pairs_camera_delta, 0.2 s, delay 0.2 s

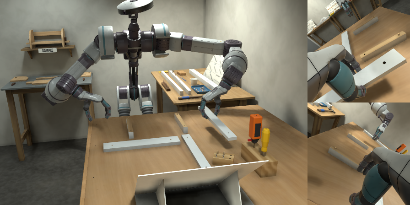R -306 77 1635, 17 93 33, 97 -21 10, 69, tips 22 13 153, 30 103 155, 6 103 154. L 319 66 1663, 4 95 32, 97 -10 20, 38, tips 22 -27 153, 30 -86 154, 5 -86 155. Base. Camera 1496, -3 -95 -31

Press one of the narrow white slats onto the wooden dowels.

R: position x=+6 y=-85 z=-26 rotation rx=+3.7 ry=+3.1 rz=-1.6 grip=+3 thumb thumb_x=+0 thumb_y=-2 thumb_z=+0 index index_x=+0 index_y=+1 index_z=+0 middle middle_x=+0 middle_y=+1 middle_z=+0 | L: position x=-13 y=-86 z=-13 rotation rx=+2.1 ry=-4.4 rz=+2.7 grip=-15 thumb thumb_x=+4 thumb_y=-40 thumb_z=-13 index index_x=-1 index_y=+26 index_z=-8 middle middle_x=+0 middle_y=+15 middle_z=-5 | base forward=+0 left=+0 turn_left=+0.0
